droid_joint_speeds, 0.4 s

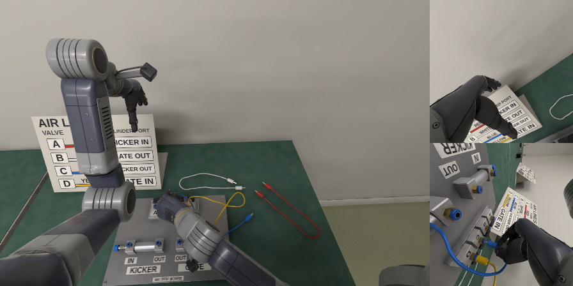R joints -55 1 1 101 -23 -46 -39, 410 108 101, 78 -10 -61, 13 99 0, 0, tips 15 38 124, 16 56 125, 6 44 74, -10 40 65, -21 39 59. L joints 3 58 -4 95 4 -115 3, 560 194 343, 0 0 -100, -100 0 0, 96, tips 15 12 123, 21 -106 124, 4 -106 125, -13 -107 122, -28 -104 102. Torso joints 685. Base. Camera 113 -3 695, 68 -3 -74, -5 -100 0

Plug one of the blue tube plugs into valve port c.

[0.00, -0.01, 0.00, -0.04, -0.02, 0.05, 0.03, 1.00, 0.000, 0.012, -0.004, 0.002, -0.010, -0.002, 0.001, -0.001, -0.006, 0.000, -0.001, -0.008, 0.001, 0.000, -0.007, 0.00, 0.00, 0.00, 0.00, 0.00, 0.00, 0.00, 0.00, 0.000, 0.000, 0.000, 0.000, 0.000, 0.000, 0.000, 0.000, 0.000, 0.000, 0.000, 0.000, 0.000, 0.000, 0.000, 0.000, 0.000, 0.000, 0.000]
